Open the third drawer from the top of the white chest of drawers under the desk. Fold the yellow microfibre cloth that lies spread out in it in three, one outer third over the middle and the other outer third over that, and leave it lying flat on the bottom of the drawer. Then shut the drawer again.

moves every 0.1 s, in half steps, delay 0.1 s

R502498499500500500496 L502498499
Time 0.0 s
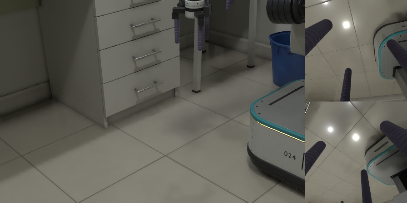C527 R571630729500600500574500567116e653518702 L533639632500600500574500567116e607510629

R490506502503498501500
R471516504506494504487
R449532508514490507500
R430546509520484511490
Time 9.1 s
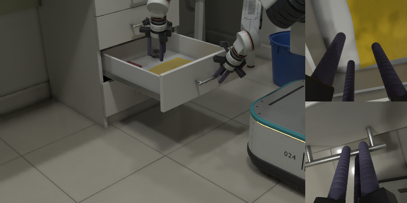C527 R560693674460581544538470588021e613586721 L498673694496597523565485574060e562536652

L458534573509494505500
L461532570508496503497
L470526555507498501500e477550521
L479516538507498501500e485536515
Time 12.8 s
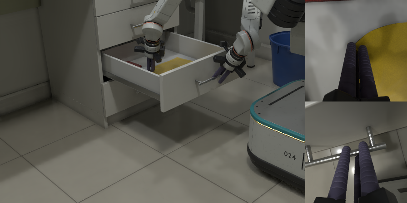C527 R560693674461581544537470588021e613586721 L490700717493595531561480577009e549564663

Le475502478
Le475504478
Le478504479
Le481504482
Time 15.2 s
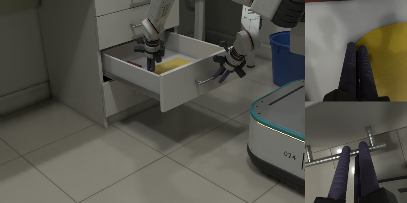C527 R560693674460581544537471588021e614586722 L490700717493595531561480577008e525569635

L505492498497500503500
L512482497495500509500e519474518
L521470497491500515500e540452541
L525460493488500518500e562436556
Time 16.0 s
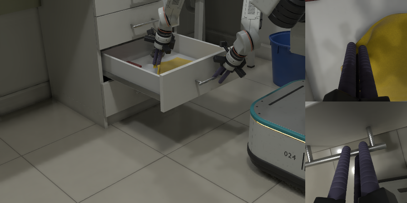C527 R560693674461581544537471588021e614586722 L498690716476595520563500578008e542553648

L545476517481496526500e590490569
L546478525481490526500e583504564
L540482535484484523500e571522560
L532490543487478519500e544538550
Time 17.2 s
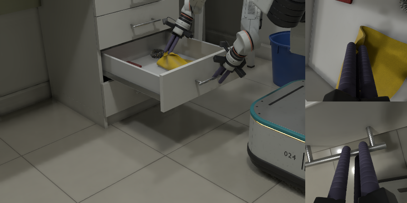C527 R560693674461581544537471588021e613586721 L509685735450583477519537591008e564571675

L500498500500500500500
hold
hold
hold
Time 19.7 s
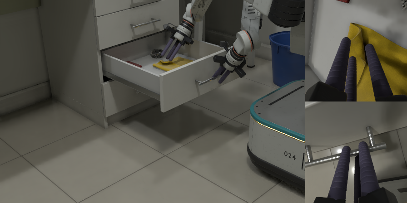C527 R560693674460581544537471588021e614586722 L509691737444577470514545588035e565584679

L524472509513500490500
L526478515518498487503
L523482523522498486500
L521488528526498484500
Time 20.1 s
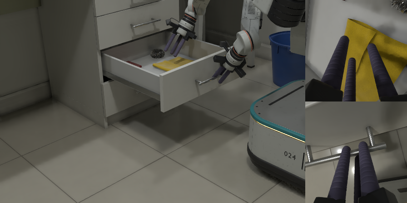C527 R560693674460581544537471588021e614586722 L514687739449583477516535592043e565574677

L518490531529498483500e467476475
L519490533529498483504e464480472
L519492533529496483500
L518492531528498483500
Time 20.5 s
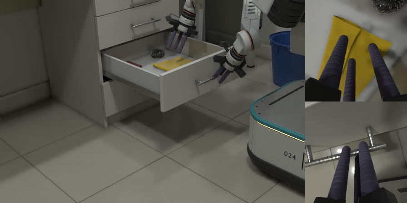C527 R560693674460581544537471588021e614586722 L518685746461592495518513597047e559567671

L516490530528498483500
L515488528526498484500
L512492521519498489500
L508494514512498492503
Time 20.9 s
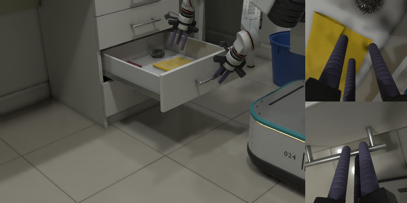C527 R560693674460581544537471588021e614586722 L521683753472595513516491598047e554563666

L506496508506500495500
hold
hold
hold
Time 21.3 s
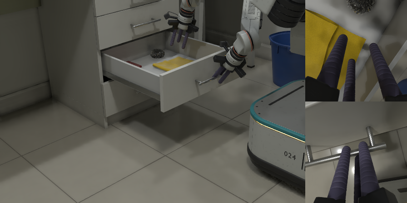C527 R560693674460581544537471588021e614586722 L522682755476595519515485598050e552563665

hold
L496516502
L493536503501498502500
L489550505
L487548506500498500500e490552513
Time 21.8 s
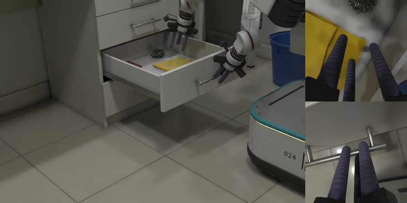C527 R560693674461581544537471588021e614586722 L522687755475595519514485598050e552566666

L489540505e489548509
L492528506e495538509
L493522510e500534509
L494520507e499530507
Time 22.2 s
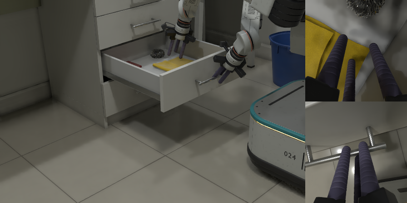C527 R560693674460581544537471588021e614586722 L519696756475595518513485598050e551575668

L497512503
hold
hold
L500500496501500502490
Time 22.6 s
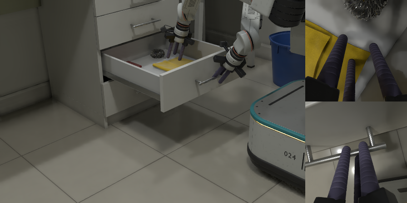C527 R560693674460581544537471588021e614586722 L518699758475595518513485598050e550579669

L500500489500500500490
L499500487500500500490
L499500487500500500490
L499502487500500500490
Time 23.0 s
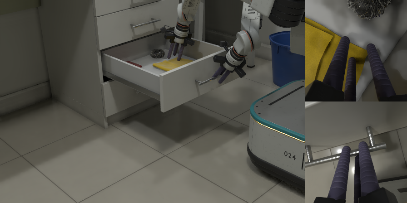C527 R560693674460581544537471588021e614586722 L518699756475595519513484598040e550577669

L500500489500500500490
L499500487500500500490
L500500489500500500490
L499500494500500500490
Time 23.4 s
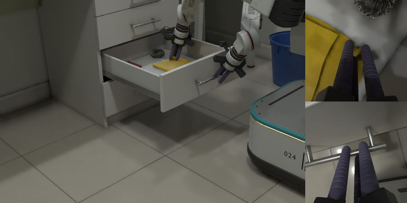C527 R560693674460581544537471588021e614586722 L517700753475595519514484598020e550576668

L501500497500500500490
L501500497498500501490
L500498500501500502494
L500500500500500500494
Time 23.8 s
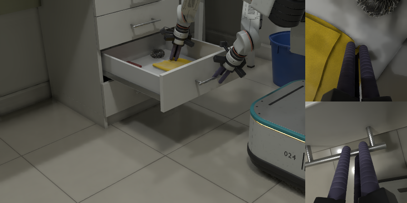C527 R560693674460581544537471588021e614586722 L517700753475595518514485598012e549575668

L502500499500500500495
hold
L501496497
L503486492503500497500
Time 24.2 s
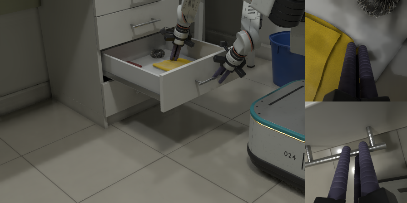C527 R560693674460581544537471588021e614586722 L517700753475595519514484598009e550575668

L506472484508500492500
L505462478510500489500
L508458473513500485500e454468446
L509458472513500481500
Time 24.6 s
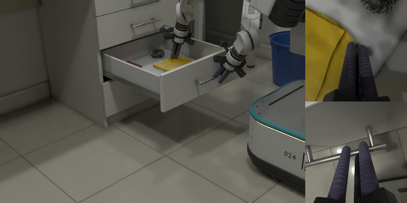C527 R560693674460581544537471588021e614586722 L518695749480595523513479597009e546568663

L511460471516502477500
L510468474520504476500
L506474473520504476500
L494478472520506476500
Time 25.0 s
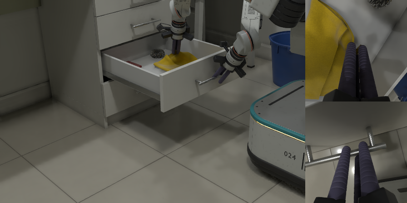C527 R560693674460581544537471588021e614586722 L520687743495593536509465593009e534563646

L479482472520508476500e431554404
L462490478519510483500e442566414
L450494487516510493500e455572428
L447500499517508499500e470566452
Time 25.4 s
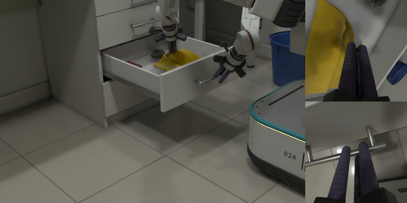C527 R560693674460581544537471588021e614586722 L516683738512587548508451587009e520572626

L447502515518506505500e483554477
L459502521515504509500e490542493
L471502517512502508500
L484500509
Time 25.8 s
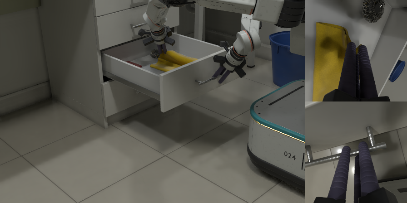C527 R560693674460581544537471588021e614586722 L504684740513581558514441580009e515584619

L495498502
hold
hold
hold
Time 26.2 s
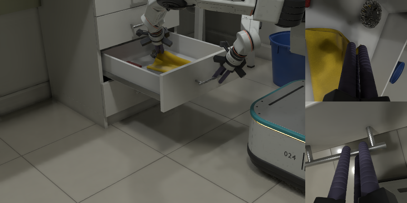C527 R560693674460581544537471588021e614586722 L502684741511579560514439578009e515586619

hold
L503498501
hold
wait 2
Re502512505
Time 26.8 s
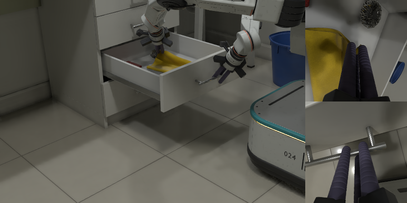C527 R560693674460581544537471588021e614586722 L502684741511579560515439578009e515586619

R500500500e507534521
Re512550527
Re513554529 L503496501
Re515556528
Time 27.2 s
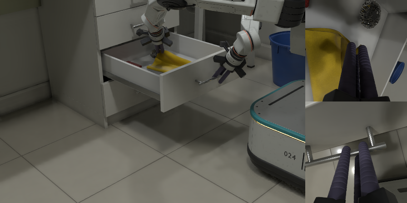C527 R560693674460581544537471588021e615592725 L502685741511579560515439578009e515586619

Re517556523
Re519560522
Re520556520
R500498500e519554518
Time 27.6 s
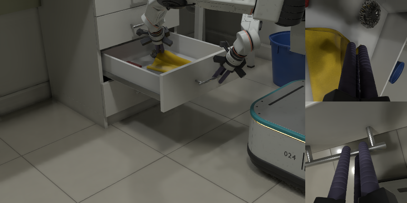C527 R560693674461581544537470588021e618603730 L502684741511579560515439578009e515585619

Re520556515
Re524562514
Re524562509
Re523556507
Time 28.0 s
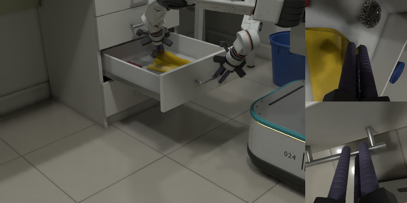C527 R560693674461581544537470588021e622616733 L502684741511579560515439578009e515586619

Re524556505
Re521546502
hold
hold
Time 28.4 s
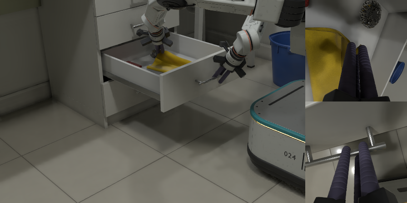C527 R560693674461581544537470588021e627627733 L502684741511579560515439578009e515586619

L509500505495498504500
L518502512490496507500
L528504518483496510500
L532508523478494514500
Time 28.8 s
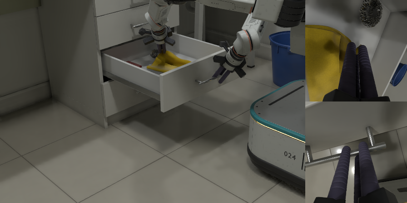C527 R560693674461581544537470588021e627627733 L505685743508583556515444581009e517582623

L532512523475492518500
L529516522476492519500
L527522521478492519500
L522524521479490518500e569492585
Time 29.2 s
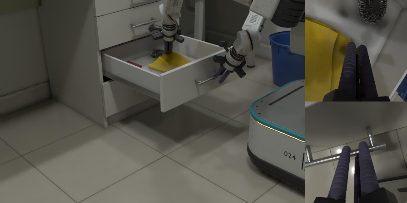C527 R560693674461581544537470588021e627627733 L512689748495591541517461590009e529570644

L518526516481492517500
L514524511482494514500
L513524510486494513500
L510524507488496512500
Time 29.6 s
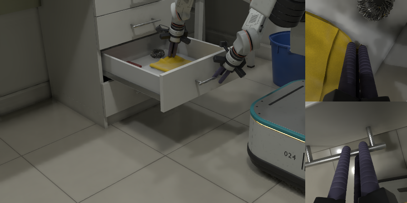C527 R560693674461581544538470588021e627627733 L515695751482595527515476596009e543570660

L507522506489496509500
L504516505490496507500
L503510501494498505500
L502500499
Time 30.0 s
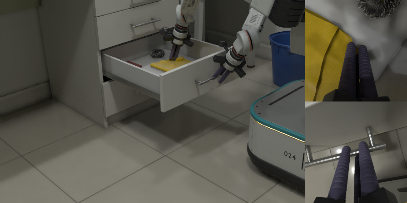C527 R560693674461581544537470588021e627627733 L516700753475595519513484598008e550574668

hold
L502500499
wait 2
L502498504500500500510
L502498510500500500520
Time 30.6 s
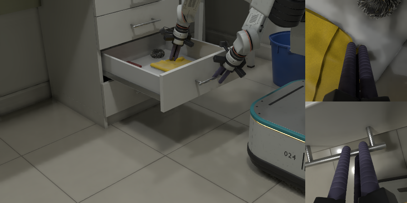C527 R560693674461581544537470588021e627627733 L517700753475595518513485598008e552574669

L503498512
L502498510500500500514
L502498510
L502498510500500500511
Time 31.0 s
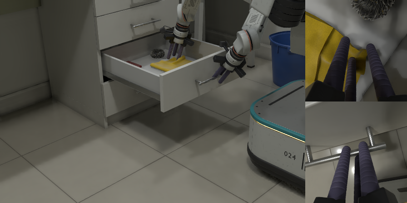C527 R560693674461581544537470588021e627627733 L517699755475595518513485598039e552576670

L503498512
L502496510
L505488506497504499500
L510478502493508499500
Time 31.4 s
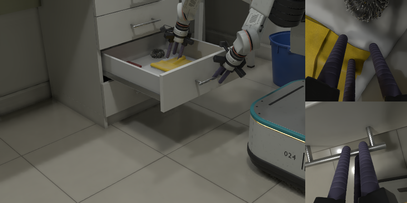C527 R560693674461581544537470588021e627627733 L517699757475595518514485598050e552577670

L513462501487512501500
L517450499483514501500
L519446498481516497500
L516450497481516497500e500502500
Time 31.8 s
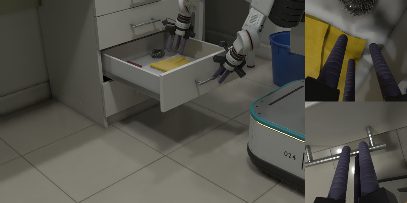C527 R560693674461581544537471588021e627627733 L521690758477597510523495597050e553575670

L513460499485512500500e502508505
L511474500489514500500
L506486499487542499500
L501494497481572502500
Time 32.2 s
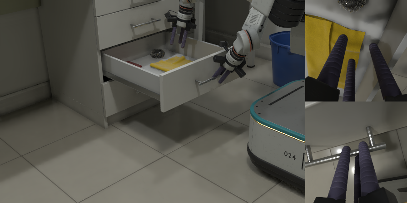C527 R560693674461581544537471588021e627627733 L523683757478598503537505593050e554574670

L499500498481584502500
L500500500481584502500e481524491
L500498500482584504500
L502498499482584504500
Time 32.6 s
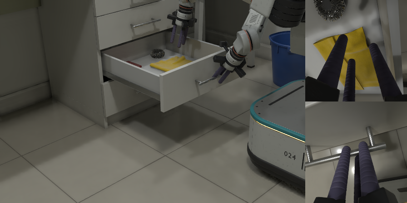C527 R560693674461581544537470588021e627627733 L523683757479598502584517551050e550577669

L502498499481584502500
L500496500481584502500e481526491
L499496498483584501500
L501500497487564501500
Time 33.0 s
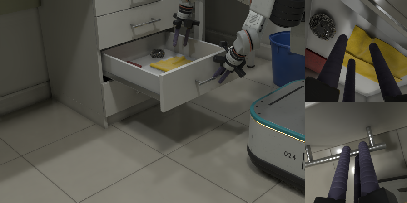C527 R560693674461581544537470588021e627627733 L523683757479598502597521487050e547580667

L502498499494530501500
L503498501498508501500
hold
hold
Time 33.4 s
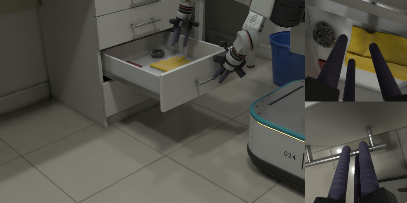C527 R560693674461581544537470588021e627627733 L523683757479598502591521465050e545581666

hold
hold
L499498498
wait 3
L496516495
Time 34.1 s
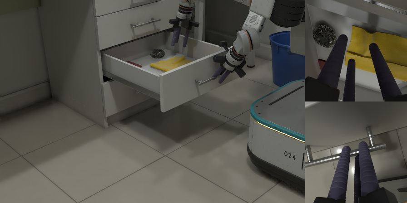C527 R560693674461581544537470588021e627627733 L523683757479598502591521465050e545581666

L490536493
L488550492
L487550495
L488542499
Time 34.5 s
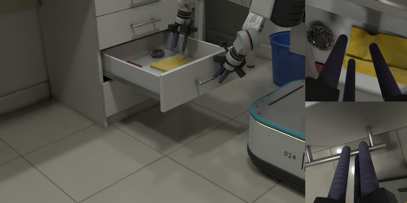C527 R560693674461581544537470588021e627627733 L521690756479598502591521465050e545586666

L492530501
L494524505
L494522507
L495510504
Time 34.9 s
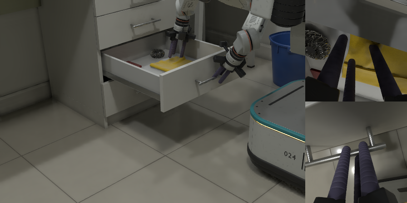C527 R560693674461581544537470588021e627627733 L519699757479598502591521465050e546592668

L500502500
hold
hold
L501502493500500500489
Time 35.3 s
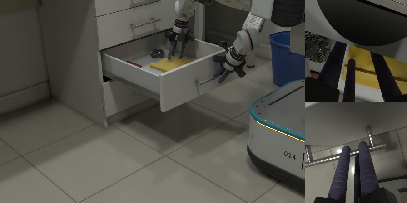C527 R560693674461581544537470588021e627627733 L518700757479598503591521465050e546594668

L503502488500500500479e490504493
L502502486
L502502486498500501479
L502502486
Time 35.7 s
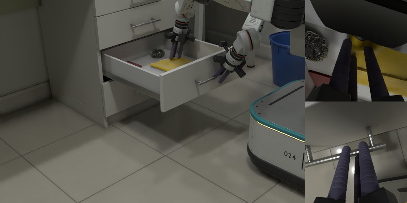C527 R560693674461581544537470588021e627628734 L518700755479598503591521465024e544593667

L503500488500500500491
L505500487
L503500488
hold
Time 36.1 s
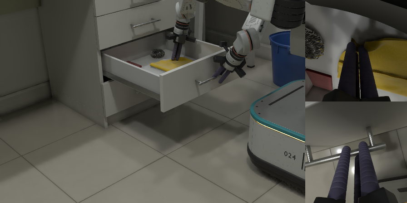C527 R560693674461581544537470588021e627628734 L519700753479598503591521465009e543591665

L500500496
L501500497498500501495
L501500497498500501495
L500498496500500500495
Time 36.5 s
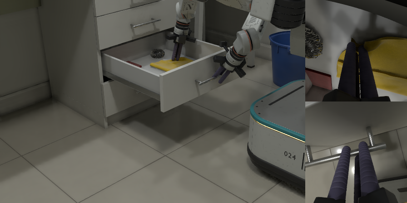C527 R560693674461581544537470588021e627628733 L519700752479598502591521465009e543590665

L502488490508500499500
L503474483514500496500
L507460477519500494500e457450447
L509454472523498492500e451448434
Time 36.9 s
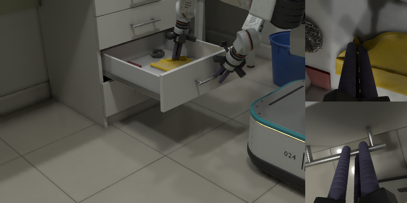C527 R560693674461581544537470588021e627628733 L519697750480598509592522466009e539585661

L504456465526500490500
L500462461528502490500
L491466456529502487500
L485470452530504484500
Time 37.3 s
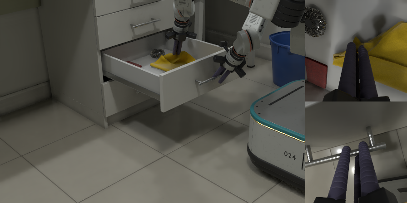C527 R560693674461581544537471588021e627627733 L520688742487595530593522471009e529573644

L475478454528510485500e449512396
L468484462523518488500e459524407
L464492474517522490500e461556417
L460496485515526493500e465580426
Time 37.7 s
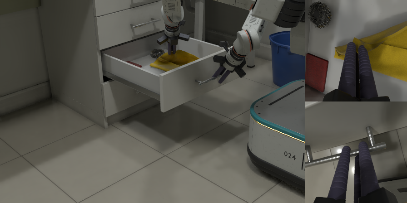C527 R560693674461581544537471588021e627627734 L514683733500588548592519466009e518573622

L456500495512528497500e476580451
L458502508511530500500e487576480
L461502515509530500500e494568501
L470502516507522501500e498554510
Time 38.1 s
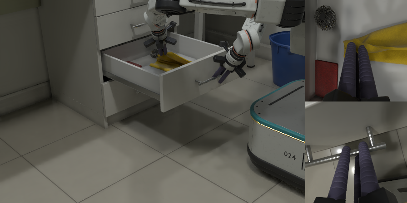C527 R560693674461581544537471588021e627627734 L504684733514583554583520448008e513589611

L483500512505514502500e500536509
L494500505
L498498501501502502500
hold
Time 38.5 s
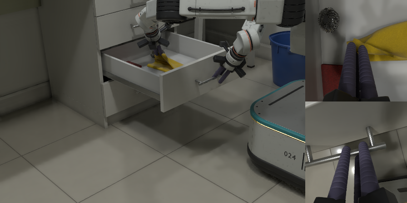C527 R560693674461581544537471588021e627627733 L501685735518582555578522441008e513596611

hold
hold
L500506500500502496500
L497514499502504490500
L499524498504504489500
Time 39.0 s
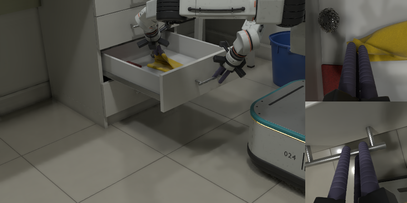C527 R560693674461581544537470588021e627627733 L500685735519582554578521441008e513597612

L502528499506502489500
L505528502505502491500
L504524505505500496510
L498510501502500499508
